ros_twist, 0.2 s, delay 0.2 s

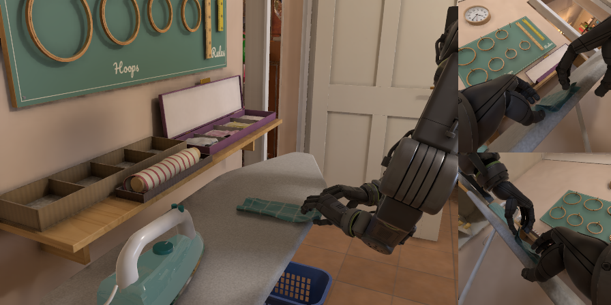R 342 94 879, 58 50 -64, 43 48 76, 40, tips 12 13 104, 17 66 105, 4 65 105, -10 66 102, -23 68 92. L 359 178 906, 71 -29 -64, -59 24 -77, 21, tips 13 -23 104, 18 -57 105, 3 -58 105, -11 -55 102, -23 -57 92. Base. Camera 89 1080 1366, 47 -83 -30, -87 -50 0

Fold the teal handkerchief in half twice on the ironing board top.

right_twist: {linear: {x: 0.000, y: 0.000, z: 0.000}, angular: {x: 0.00, y: 0.00, z: 0.00}}
right_gripper: {position: 0.040}
right_thumb: {thumb_x: 0.000, thumb_y: 0.000, thumb_z: 0.000}
right_index: {index_x: 0.000, index_y: 0.000, index_z: 0.000}
right_middle: {middle_x: 0.000, middle_y: 0.000, middle_z: 0.000}
right_ring: {ring_x: 0.000, ring_y: 0.000, ring_z: 0.000}
right_little: {little_x: 0.000, little_y: 0.000, little_z: 0.000}
left_twist: {linear: {x: 0.000, y: 0.000, z: 0.000}, angular: {x: 0.00, y: 0.00, z: 0.00}}
left_gripper: {position: 0.009}
left_thumb: {thumb_x: 0.000, thumb_y: -0.010, thumb_z: 0.005}
left_index: {index_x: 0.000, index_y: 0.019, index_z: 0.000}
left_middle: {middle_x: 0.000, middle_y: 0.028, middle_z: 0.001}
left_ring: {ring_x: 0.000, ring_y: 0.006, ring_z: 0.000}
left_little: {little_x: 0.002, little_y: 0.013, little_z: 0.000}
cmd_vel: {linear: {x: 0.000, y: 0.000}, angular: {z: 0.00}}
